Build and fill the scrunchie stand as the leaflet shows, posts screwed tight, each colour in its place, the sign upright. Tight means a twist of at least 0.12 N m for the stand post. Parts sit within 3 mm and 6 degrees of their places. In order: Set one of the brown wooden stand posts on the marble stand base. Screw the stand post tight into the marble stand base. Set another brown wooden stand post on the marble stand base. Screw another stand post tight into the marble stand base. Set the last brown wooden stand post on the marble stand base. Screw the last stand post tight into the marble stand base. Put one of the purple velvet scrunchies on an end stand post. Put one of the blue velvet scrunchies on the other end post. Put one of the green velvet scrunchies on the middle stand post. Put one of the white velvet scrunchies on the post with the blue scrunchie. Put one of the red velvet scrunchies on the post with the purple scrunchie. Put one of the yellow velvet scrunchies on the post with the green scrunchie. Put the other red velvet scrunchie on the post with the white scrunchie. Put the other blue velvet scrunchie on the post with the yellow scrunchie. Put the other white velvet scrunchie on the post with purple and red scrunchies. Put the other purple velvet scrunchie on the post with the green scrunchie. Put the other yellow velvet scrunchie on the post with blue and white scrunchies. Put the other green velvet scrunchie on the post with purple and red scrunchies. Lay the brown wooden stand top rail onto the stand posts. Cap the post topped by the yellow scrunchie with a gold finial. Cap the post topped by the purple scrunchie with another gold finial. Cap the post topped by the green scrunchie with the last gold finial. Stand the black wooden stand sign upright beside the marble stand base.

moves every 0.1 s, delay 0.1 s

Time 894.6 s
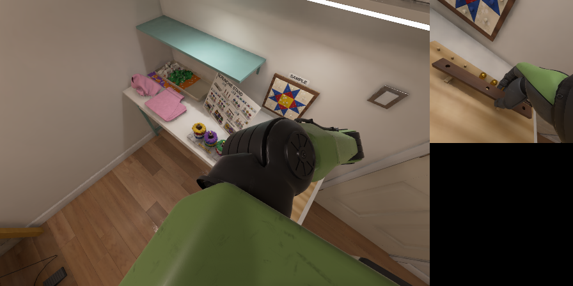C560 R627699347498600496567504574024t514528626i522567627m504566626r490541566e588590297 E442560

hold
Ri501498499m501488495
hold
hold
hold
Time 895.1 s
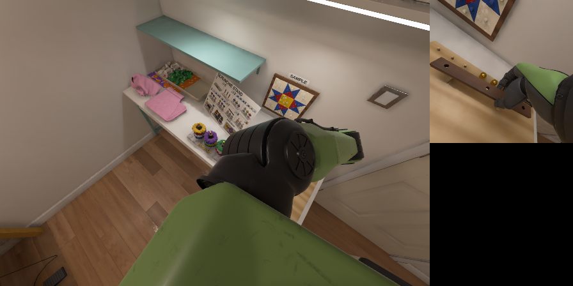C560 R627699347498600496567504574024t514528626i523567627m505566626r490541566e588590297 E442560

hold
Ri499498500
hold
hold
Rt499516496m500488495
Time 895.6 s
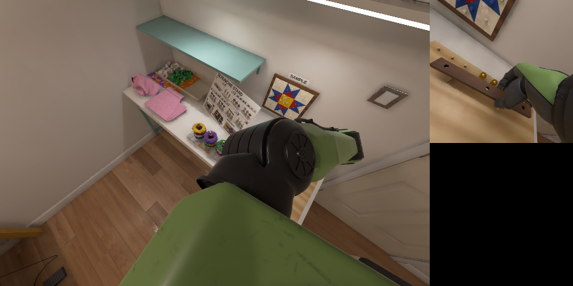C560 R627699347498600496567504574024t514528626i523567627m505566626r490541566e588590297 E442560

hold
hold
hold
Rm500488495
hold
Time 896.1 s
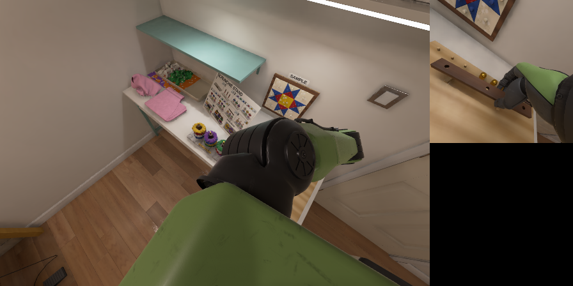C560 R627699347498600496567504574024t514528626i523567627m505566626r490541566e588590297 E442560

hold
hold
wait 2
Ri499498499
hold
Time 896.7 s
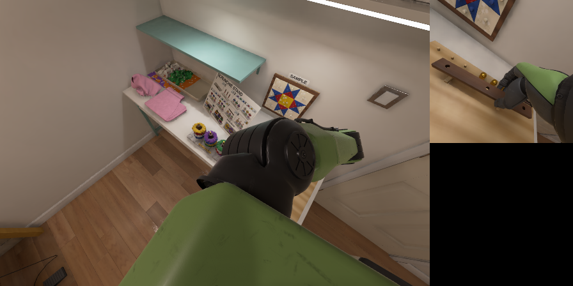C560 R627699347498600496567504574023t514528626i522567627m504566626r490541566e588590297 E442560

hold
hold
Ri500498500
hold
R500502500i501498500
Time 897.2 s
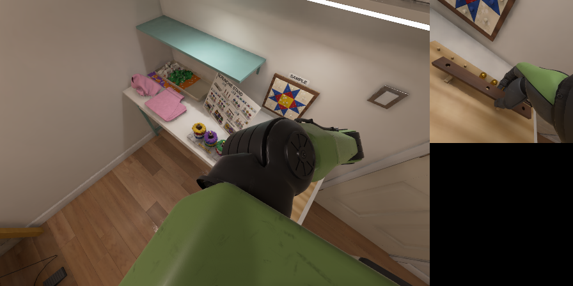C560 R627699347498600496567504574024t514528626i522567627m504566626r490541566e588590297 E442560

R500506500
R500508500
R500508500501499499500
R499506500
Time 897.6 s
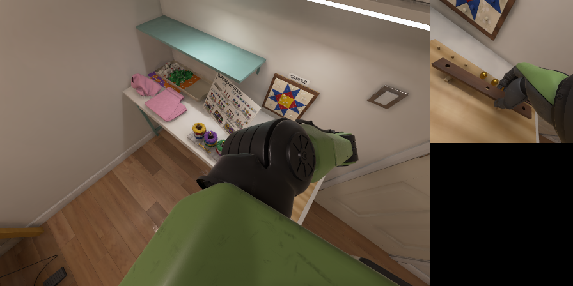C560 R627701347498600497567504574024t514528626i523567627m504566626r490541566e585594296 E442560

R499503500i500497499
hold
hold
hold
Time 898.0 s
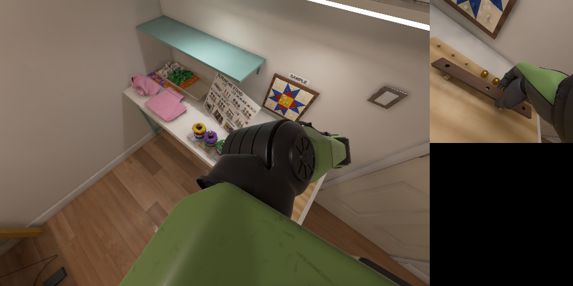C560 R627702347498600497567503574023t514528626i523567627m504566626r490541566e584595296 E442560

R500501500i499498500
R500507500e497509500
R500514499500500500500m501489495e498515500
R500518500e500518500
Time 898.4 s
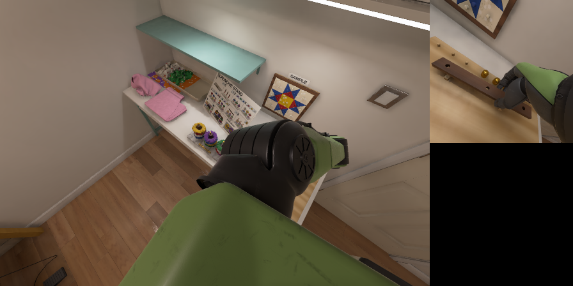C560 R627703347498600497567503574023t514528626i522567627m504566626r490541566e583598296 E442560

R500517500e501516500
R500509500
R500502500
hold
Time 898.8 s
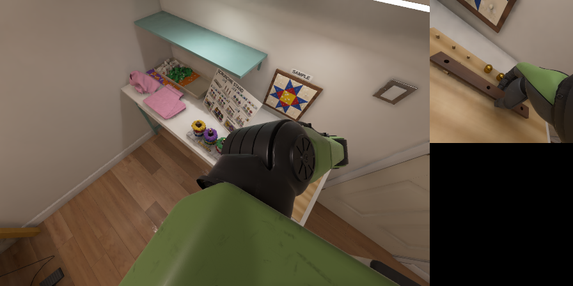C560 R627703347498600497567503574024t514528626i522567627m505566626r490541566e583596296 E442560

Rm500488496
Rt499516497
hold
Rt499517496i500496500m500486495
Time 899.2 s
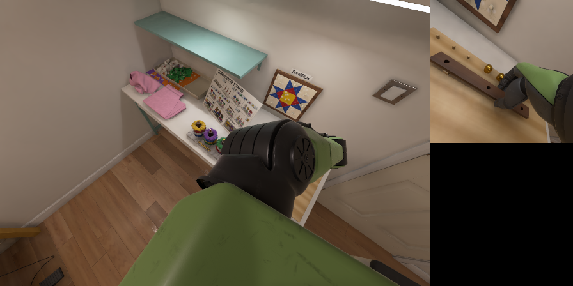C560 R627703347498600497567503574024t514528626i522567627m505566626r490541566e583597296 E442560

Rt500507497i500506499m500495496
Rt501498497i500512498m501501496
Rt501496497i501512497m502503496
Rt501494498i501506499m502504498
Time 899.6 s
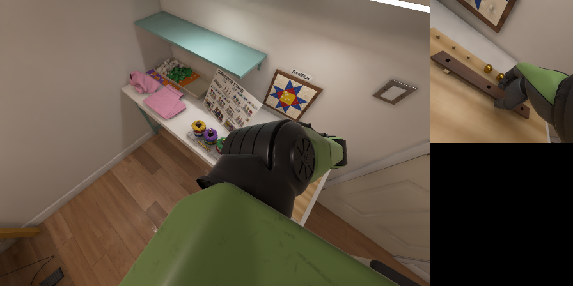C560 R627703347498600497567503574031t515526624i522577625m505568623r490541566e583597296 E442560

Rt501494499i501500500m502505500
Rt500494501i501498501m501506503
Rt500495501i500498500m500505503
hold
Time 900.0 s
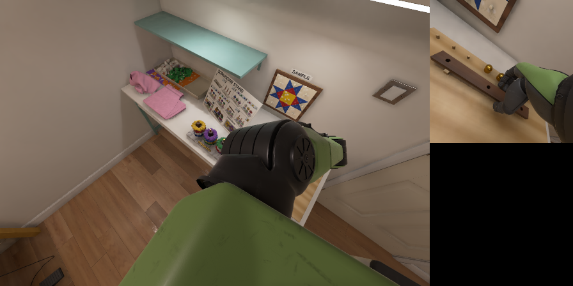C560 R627703347498600497567503574041t515519624i524577626m507574625r490541566e583597296 E442560

Ri500499500
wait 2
R496500504
R491500508501501500500
R489500510
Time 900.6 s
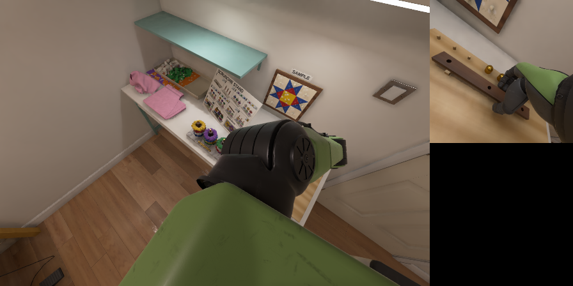C560 R625703348498600498567503574043t515518624i524576626m506575625r490541566e583596297 E442560

R491500509501501499500
R491500509501501499500
R491500508501501499500
R494500505
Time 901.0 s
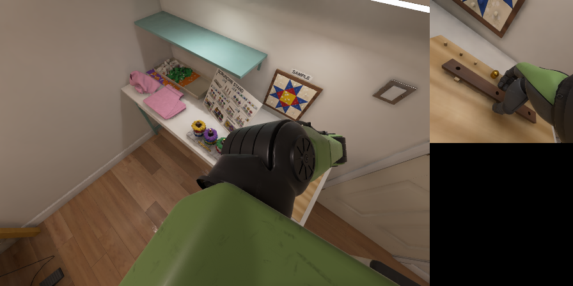C560 R621703352500600500568500573043t515518624i524576626m506575625r490541566e583596298 E442560

hold
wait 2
Rt500509500i500491500m500491500
Rt500504500i500498500m500498500
Rt501513498i499493499m500494498r500500498
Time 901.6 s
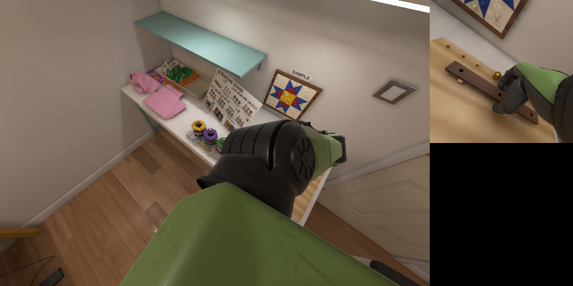C560 R621703353500600500568500573035t515522624i524572626m506571626r490541566e583596298 E442560

Rt500504500i500494500m500495500r500499500
R500500500500500500500i500495500m500495500
Rt499496501i500501500m500500501r500500501
R499500500t501511497i499497498m500498498r500501499
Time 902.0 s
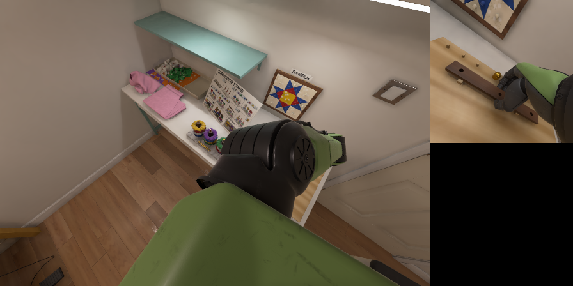C560 R621703353500600500568500573026t515526625i524567626m506567625r490540566e583596298 E442560

Rt502523492i499491497m499493496r500500497
Rt503531488i498484495m499485494r500500497
Rt502528490i498483496r500500497
Rt502526490i498483495r500500497
